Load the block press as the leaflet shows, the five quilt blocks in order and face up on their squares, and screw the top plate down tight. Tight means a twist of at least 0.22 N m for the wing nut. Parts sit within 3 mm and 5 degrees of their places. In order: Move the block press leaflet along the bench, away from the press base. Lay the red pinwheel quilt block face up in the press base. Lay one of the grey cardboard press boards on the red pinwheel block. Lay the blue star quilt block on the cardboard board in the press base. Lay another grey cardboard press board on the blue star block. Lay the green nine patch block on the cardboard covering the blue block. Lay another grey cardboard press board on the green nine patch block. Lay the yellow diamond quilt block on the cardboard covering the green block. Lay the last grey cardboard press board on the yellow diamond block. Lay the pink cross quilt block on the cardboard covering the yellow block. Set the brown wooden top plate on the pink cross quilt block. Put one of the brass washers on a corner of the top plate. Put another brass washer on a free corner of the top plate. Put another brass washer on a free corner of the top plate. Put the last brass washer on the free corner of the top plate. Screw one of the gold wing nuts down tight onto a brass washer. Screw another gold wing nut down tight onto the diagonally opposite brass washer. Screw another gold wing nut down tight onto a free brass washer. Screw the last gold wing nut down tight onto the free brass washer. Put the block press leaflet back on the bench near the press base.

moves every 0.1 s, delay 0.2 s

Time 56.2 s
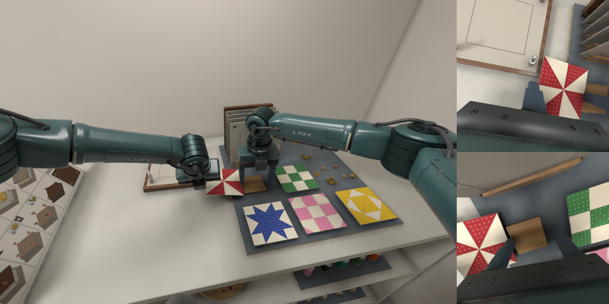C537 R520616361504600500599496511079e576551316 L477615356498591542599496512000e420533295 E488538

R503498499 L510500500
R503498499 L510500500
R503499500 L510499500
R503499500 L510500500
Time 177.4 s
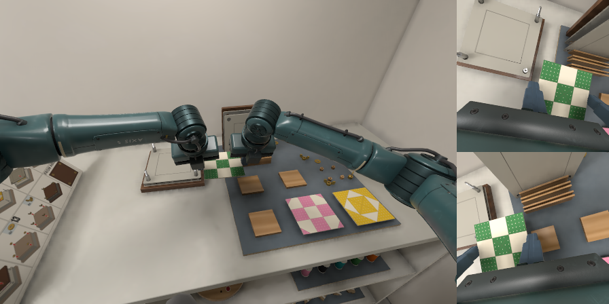C537 R509599365490591541599506512000e582564310 L476600359499591542598493516000e415536294 E488538

hold
R492499499 L506499500
R490499500 L505499501
R487499501 L502499502
R485500502 L501500503
R484499502 L500500503
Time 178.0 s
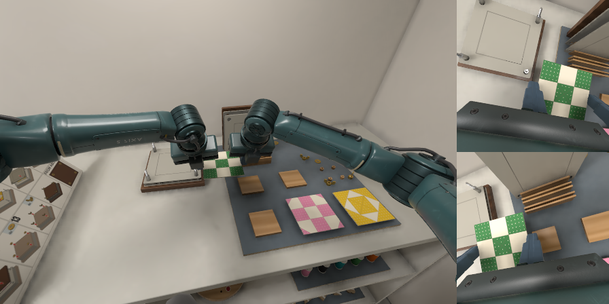C537 R508599365490591541599506512000e581564311 L475599359499591542598494516000e415536294 E488538

R484499502 L499499504
R483499502 L499499504
R483499503 L498499504
R483499503 L498500504
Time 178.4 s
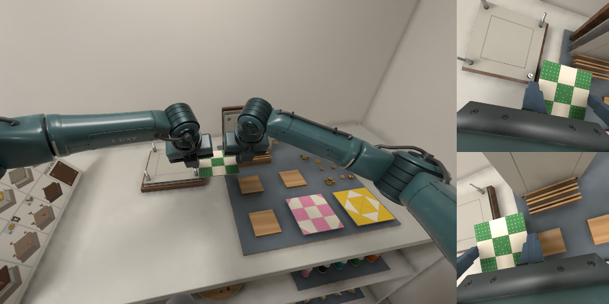C537 R505599367490591541599506512000e577564312 L472599361499591542598494516000e413536293 E488538

R483499503 L497499505
R483499503 L497499505
R484499503 L498499504
R484499503 L498500504
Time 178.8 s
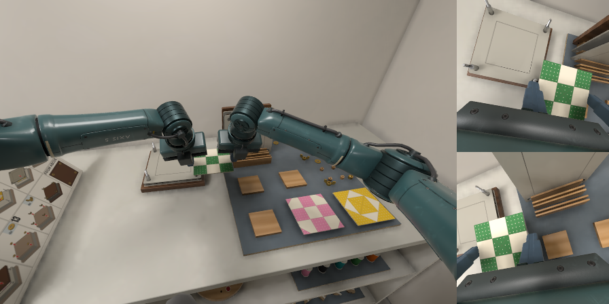C537 R501599369490591540599506512000e573564314 L468599363499591542598493516000e411536292 E488538

R484499503 L498499504
R483499503 L498499505
R484499503 L498499505
R483499503 L498499505
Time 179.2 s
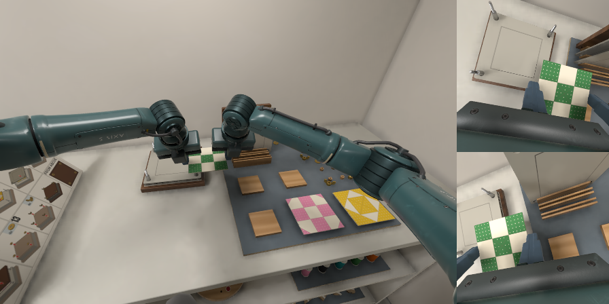C537 R497599371489591540599506512000e569563315 L464600365499591542598493516000e410537292 E488538

R483499503 L498499505
R483499502 L497499505
R483499502 L498499504
R483499503 L498499504
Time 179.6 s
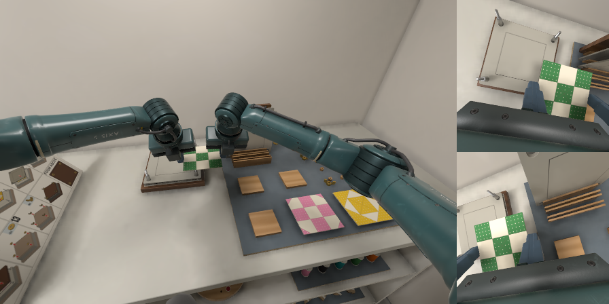C537 R493599373489591540599506512000e564563316 L460600368499591542598493516000e408537291 E488538

R484499503 L498499505
R484499503 L498499505
R484499503 L499499505
R483499502 L498499505
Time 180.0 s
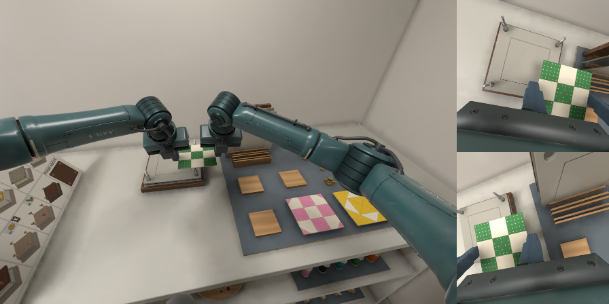C537 R489599375489591540599506512000e559562317 L455600370499591542598493516000e407538290 E488538

R483499502 L498499505
R483499503 L498500504
R483499503 L498500504
R482499502 L498500505
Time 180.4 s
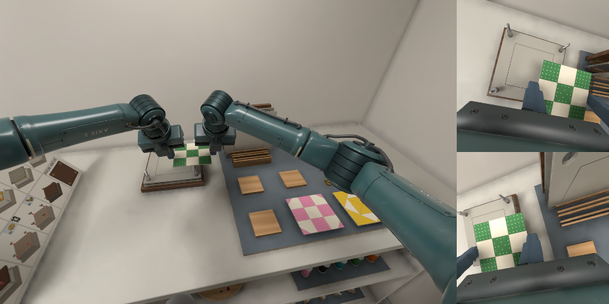C537 R485599378490591540599506512000e555562317 L451599372499591542598493516000e406538290 E488538

R483499502 L498499505
R483498503 L498499505
R483498503 L499500505
R483498502 L499500505
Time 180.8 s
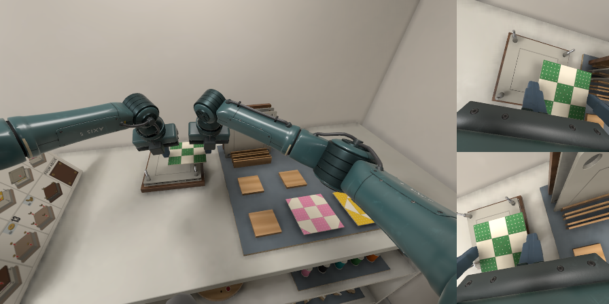C537 R480599380490591540599506512000e550561318 L447599374499591542598493516000e405539290 E488538

R483499502 L499499505
R483499502 L499499505
R482499503 L499499505
R482498503 L499499505
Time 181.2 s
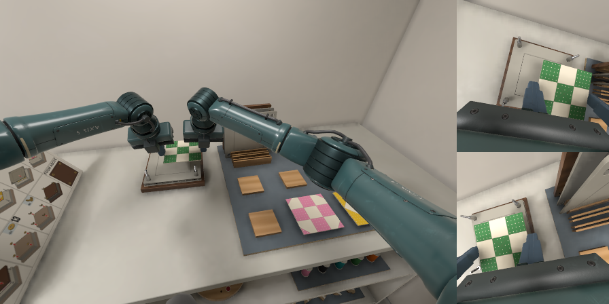C537 R476599382490591540599506512000e544560318 L443600376499591542598493516000e404539289 E488538

R482498502 L499499505
R482498502 L499499505
R482498502 L499499505
R482498502 L499500505
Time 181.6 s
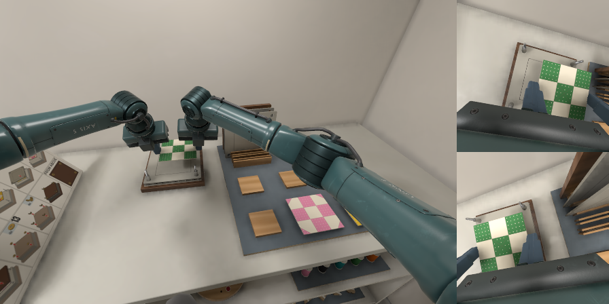C537 R472599384490591540599506512000e539558317 L439599378499591542598493516000e404540289 E488538

R482499502 L499500505
R483500502 L501501505
R485501501 L503503504
R487503499 L505505502
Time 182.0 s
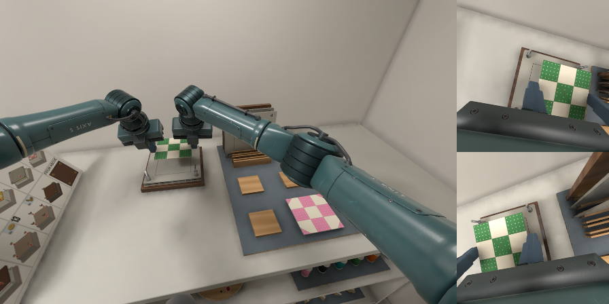C537 R468599386490591540599506512000e533556316 L435599380499591542598493516000e404540289 E488538

R489506498 L507507501
R490508498 L508509501
R491509497 L509510501
R491509497 L509510500
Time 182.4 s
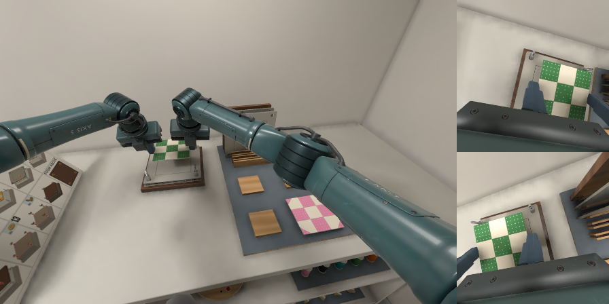C537 R466601387490591540599506512000e529556315 L433602381499591542598493517000e404542289 E488538

R491509497 L510510500
R491509497 L510510500
R491509497 L510509501
R491508497 L510508501
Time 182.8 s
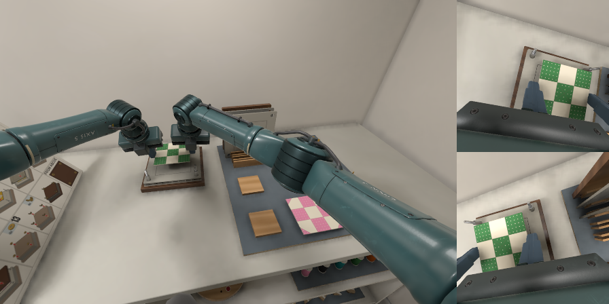C537 R466606387490591540599506512000e528558315 L433607381499591542598494517000e405544289 E488538

R491506496 L510507500
R491504496 L510505500
R491502497 L510503500
hold
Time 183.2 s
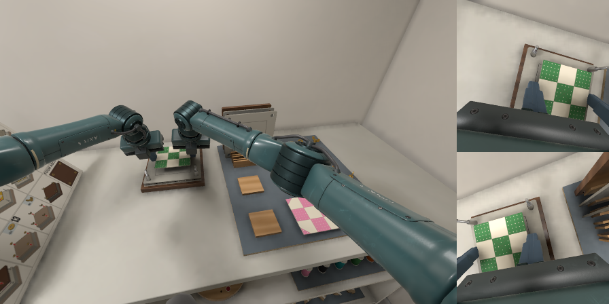C537 R466609387490591541599506512000e528560314 L433610381499591542598494517000e405546289 E488538

L511500500
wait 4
R491499496
R490500496 L510500500
R490501496 L510501500
R490501495500499502500 L510502500501503498500
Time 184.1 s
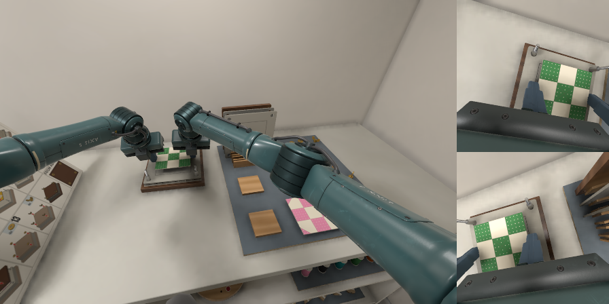C537 R466610387490591541599506512000e528560314 L433611381499591542598494517000e405546289 E488538

R490501495 L510502499
R491501495500499503500 L510501499
R491501495 L510501500
R491501496 L510502500
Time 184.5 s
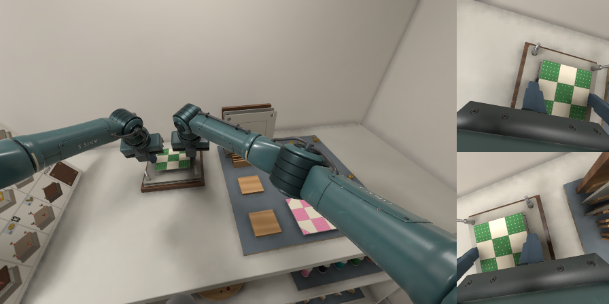C537 R466611386490591541599505511000e528560314 L433612380499591542599494516000e405547289 E488538

R490501497 L510502500
R491501497 L510502500
R491501497
L511501500
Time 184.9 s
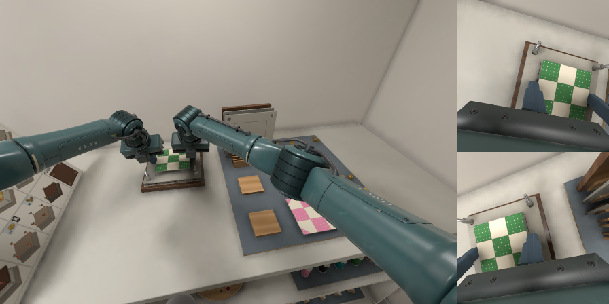C537 R466612386490591541599506511000e528561314 L433612380499590543599494516000e404547289 E488538

R491500496 L511501501500502498500
R491500496 L510501501
hold
hold
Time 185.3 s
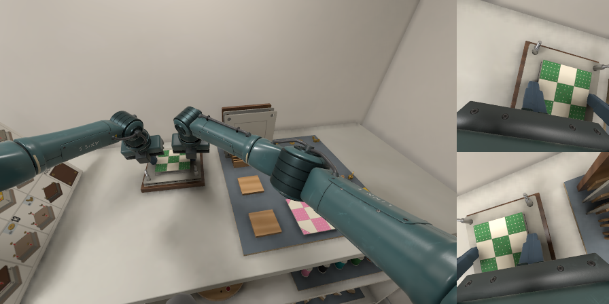C537 R466613386490591541599506511000e528562314 L433613381499591542599494515000e405547289 E488538

L511500500
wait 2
R492498497 L508500499
R494498497 L506499499
R497498498 L504499499
R499498499 L503499500
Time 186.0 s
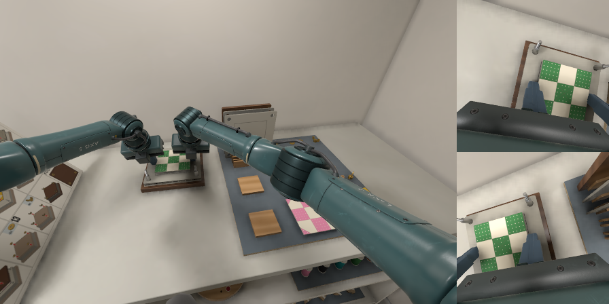C537 R466613386490591541599506511000e528562314 L433613380499591542599494515000e405548289 E488538

R501498500 L501499500
R502499500 L498499499
hold
hold
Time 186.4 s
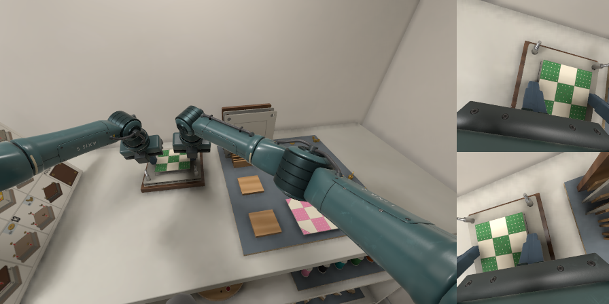C537 R466612386488590541599508513000e530562314 L433613380501590543599492514000e404548289 E488538

hold
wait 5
R501498500 L500498500
R501494499500501500516 L499494499
R502488498 L498488498
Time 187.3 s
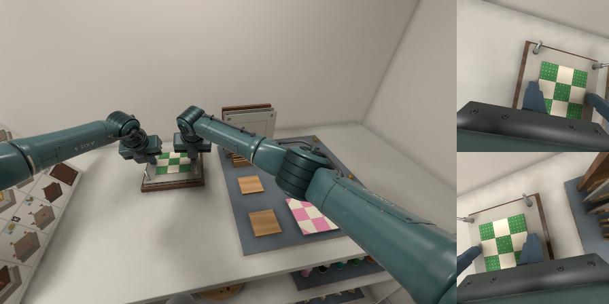C537 R467612386487590541599508513000e531562314 L432613380501590543599492514000e403548288 E488538

R504482497500502500500 L497483496
R508474495499505501500 L494480495500499500500
R510468494499508502500 L489478494500498500500
R513463493499511503500 L486477493500498499500
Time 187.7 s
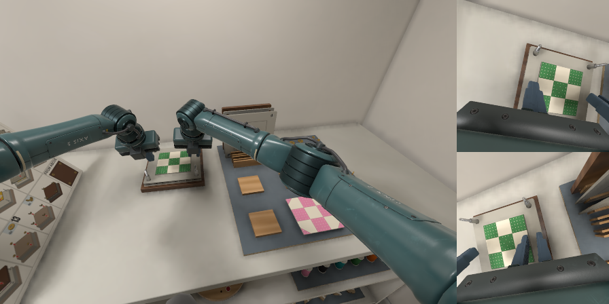C537 R468606385488591541599508510016e533561315 L431607379501590543599492514000e401545288 E488538

R516462492498514504500 L484478492500498499500
R518464492497515504500 L483480491500498500500
R519468493497516504500e513486505 L484483491500498500500
R520474495496516504500 L485488492
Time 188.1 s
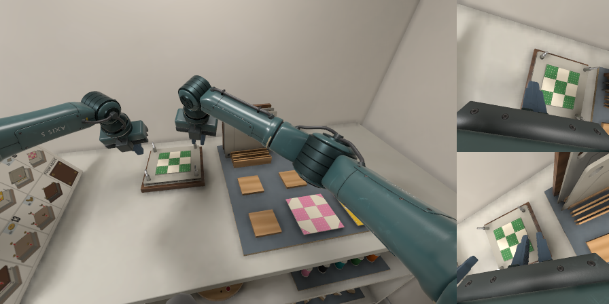C537 R474590381491591541599513492016e539558317 L425598376500590543598491517000e395540284 E488538

R521480497495516504500 L487492493
R521485498494516505500 L488495494499501500500
R520487498494516505500 L488496494500502500500
R520488499493516505500 L487497493
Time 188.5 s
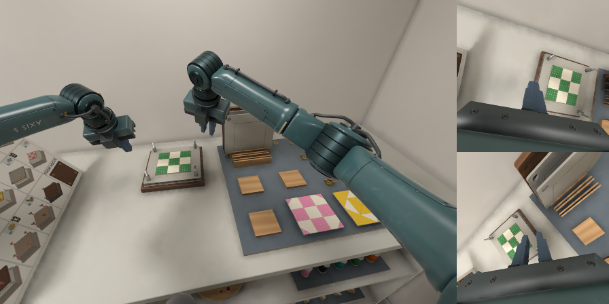C537 R483580379494593537593518468016e545553319 L419593372500590543598491518000e390538280 E488538

R520489499493516505500 L488497493500501500500
R521491500494517504500 L489497495500501500500
R522493501494517503500 L492498496500501500500
R521496502493516503500 L495499497
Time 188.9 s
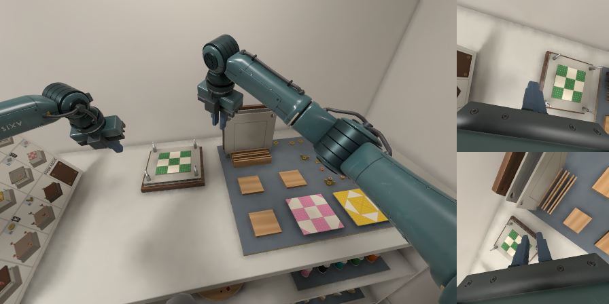C537 R492575378495596529581521445016e548552320 L414591369501590543598491516000e386537276 E488538

R521498504493516502500 L497500498
R523500505493517501500
R523501506493517501500
R522501506493517501500
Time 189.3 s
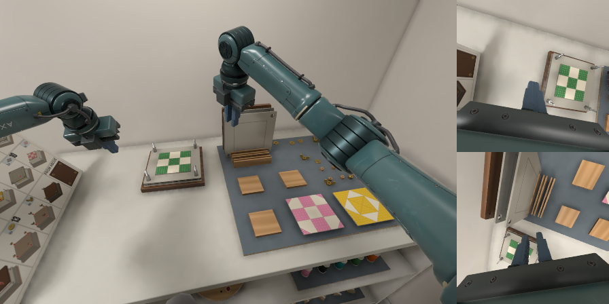C537 R501573379498598520564517425016e550550320 L412591368501590543598491516000e384537274 E488538

R522501506493517501500
R522500505493517501500
R522500505493516501500
R519500505494515500500
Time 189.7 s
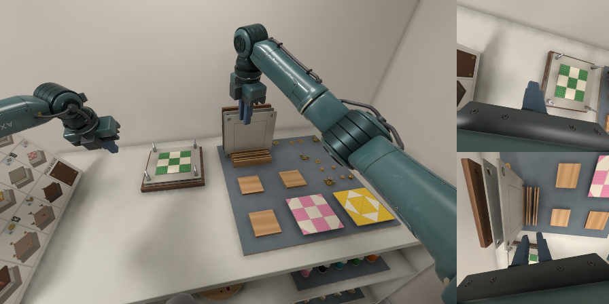C537 R511574381500600510542509410016e551548320 L412591368501590543598491516000e384537274 E488538

R516501505494513500500
R512501503496509500500 L500500500500501500500
R508499502498506500500
R504499501499503500500
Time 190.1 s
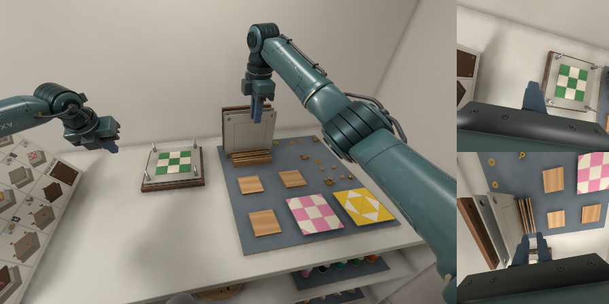C537 R519574383500600500522500402016e550544320 L412591368501590543598491516000e384537274 E488538

L499500500
hold
hold
hold
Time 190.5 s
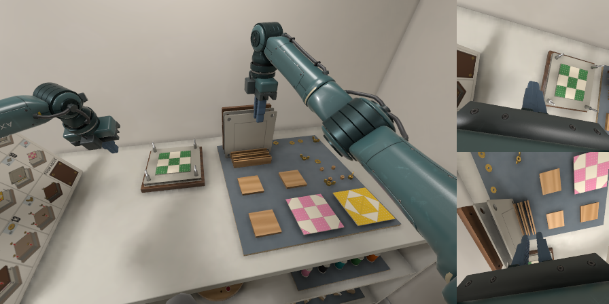C537 R520573383500600499518499402016e550543320 L412591368502590543598491515000e384537274 E488538

R502501500 L502500501 B500499501
R504501500500501500500 L504500503 B500499504
R507500500 L507500504500501500500 B500499507
R509500499500502500500 L508500505500502500500 B499499509
R512500498500503500500 L511500507500503500500 B499498512
R515500497500503500500 L514500509500503500500 B499498514
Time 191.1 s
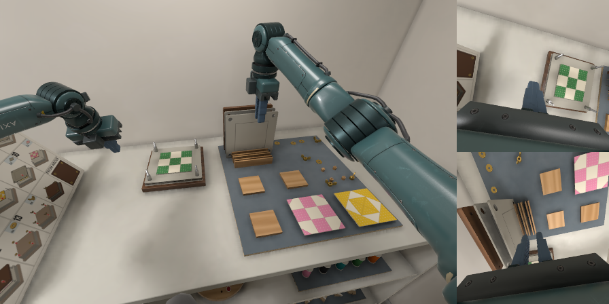C537 R522574383500600499517499402016e551544320 L413591369502590543599491514000e385537275 E488538

R517500497500503500500 L515500510500503500500 B500498516
R518500496500504500500e518504498 L516500510500504500500 B500497518
R519500496500504500500 L518500511500504500500 B499497520
R521500496500504500500 L520500511500504500500 B499497521
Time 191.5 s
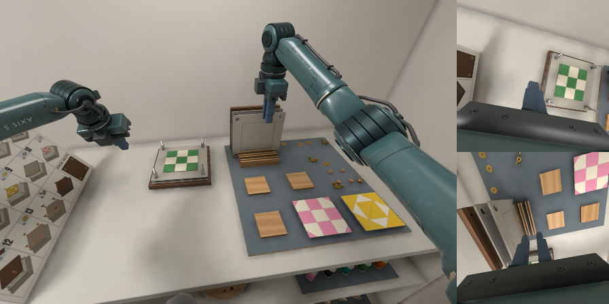C537 R528574382500600499513499401016e557546320 L419591373504590543599491510000e389538279 E488538

R522501495499504500500e522504497 L521501511500504500500 B499497522
R522500495500505500500 L521500512500505500500e518503512 B499497523
R523499494500505500500 L523499512500505500500 B499496523
R522499493500504500500e523499494 L523497511501505500500 B499496523
